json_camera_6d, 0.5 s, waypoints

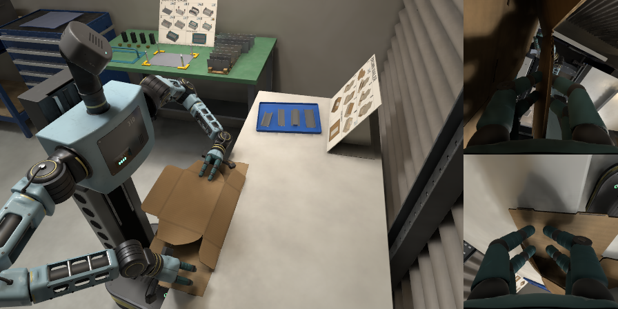R -134 357 899, 51 47 72, -83 3 56, 11, tips 19 -16 131, 19 11 130, -19 16 131, -19 -16 131. L -99 86 1134, -28 65 -71, 32 -63 -71, 0, tips 18 9 132, 19 -3 129, -19 -8 131, -19 4 129. Base. Camera 1687, -6 -74 -67
{"right": {"position": [-0.134, 0.357, 0.899], "rotation": [-0.238, 0.884, -0.402, -0.827, 0.032, 0.561], "gripper": 0.011, "thumb": [0.019, -0.016, 0.131], "index": [0.019, 0.011, 0.130], "middle": [-0.019, 0.016, 0.131], "ring": [-0.019, -0.016, 0.131]}, "left": {"position": [-0.099, 0.086, 1.134], "rotation": [0.905, 0.423, 0.037, 0.323, -0.630, -0.707], "gripper": 0.000, "thumb": [0.018, 0.009, 0.132], "index": [0.019, -0.003, 0.129], "middle": [-0.019, -0.008, 0.131], "ring": [-0.019, 0.004, 0.129]}, "base": [0.000, 0.000, 0.000]}

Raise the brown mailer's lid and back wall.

{"right": {"position": [-0.135, 0.358, 0.901], "rotation": [-0.240, 0.884, -0.402, -0.828, 0.029, 0.559], "gripper": 0.027, "thumb": [0.019, -0.017, 0.131], "index": [0.019, 0.028, 0.134], "middle": [-0.019, 0.016, 0.131], "ring": [-0.019, -0.017, 0.131]}, "left": {"position": [-0.048, 0.051, 1.081], "rotation": [0.517, 0.718, 0.466, 0.808, -0.230, -0.543], "gripper": 0.000, "thumb": [0.019, -0.027, 0.107], "index": [0.019, 0.033, 0.096], "middle": [-0.019, 0.034, 0.094], "ring": [-0.019, -0.032, 0.099]}, "base": [0.000, 0.000, 0.000]}
